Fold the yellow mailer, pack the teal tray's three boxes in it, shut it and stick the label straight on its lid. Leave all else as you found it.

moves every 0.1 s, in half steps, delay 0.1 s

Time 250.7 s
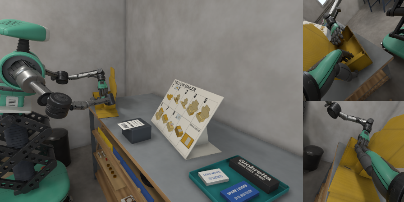C517 R415613544471587540476453585028t551606573i527643596m505653602r482645598l460625582e395572435 L398607596500600500466500594054t516468623i521399626m504398625r488402621l472400604e312572615

Rl499499501 Ll500498499
Rt500499502l499498502
Ll500498499
hold
Rl500499502
Rt500498502
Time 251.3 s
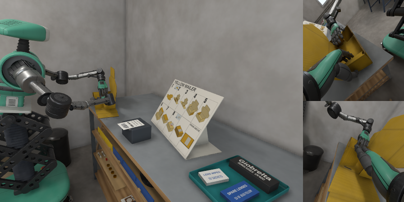C517 R415613544471587540476453585028t551605574i527643596m505653602r482645598l460623585e395572435 L398607596500600500466500594054t515468623i521399626m504398625r488402621l472397603e312572615

hold
Rt500499502l499499501
Rt501499502
R499510498t502498502
Rt500499502
hold
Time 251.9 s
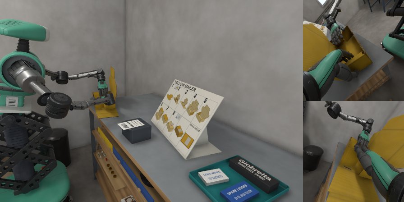C517 R415613544472587540476453585029t551605575i527643596m505653602r482645598l460623585e395572435 L398607596500600500466500594054t515468623i521399626m504398625r488402621l472397603e312572615

R498510501
Rl500499500
Rt500499501l500500499
Rl500499500
R500508500l501500500
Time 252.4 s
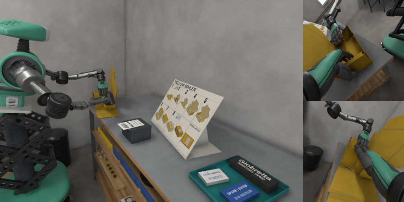C517 R415613544471587540476453585028t551605574i527643596m505653602r482645598l460622585e395572435 L398607596500600500466500594054t515468623i521399626m504398625r488402621l472397603e312572615

R500508500l500501500
Rl500501499 L501500502494500500500i500501500
Rl500499501 L499500504486500495500t500501500i500499500r500499500
L499502504480500493500m500499500l500499500
Rl500499502 L500502506477500491500t500502500i500499500m500498500r500499500
Rl500498502 L500502506477500491500t500501500l500501500
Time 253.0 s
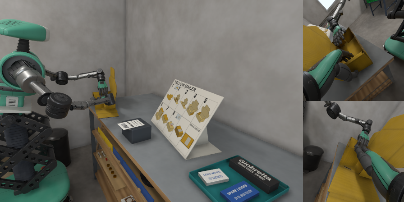C517 R415613544471587540476453585029t551605574i527643596m505653602r482645598l460623585e395572435 L398607596502600493466507594055t515468623i521398625m504398625r488401621l472397603e311574615

Rl499499502 L500502506477498491500
Rl499499501 L500502506478498493500l500501501
Rl499500500 L500504506478500493500l499500500
Rl499500500 L499502504484500494500l499501500
Rt501500501 Ll500502501
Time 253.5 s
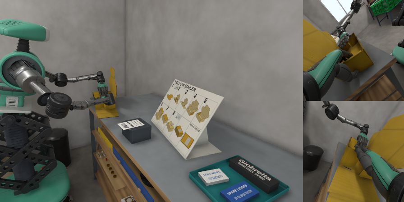C517 R415613544471587540476453585029t550605575i527643596m505653602r482645598l460622586e395572435 L398607597510595471467531589058t515469623i521397625m504396625r488400621l473400605e309577614

Rl500499501 Lm500501500l500503502
Rt500500501l499500500 Lm500502500
Rt500499500l500500499 Lm500503500l500504502
Rl500499500 Ll500503501
Rl500499500 Lt500505501i500502500m500501500r500502501l500502501
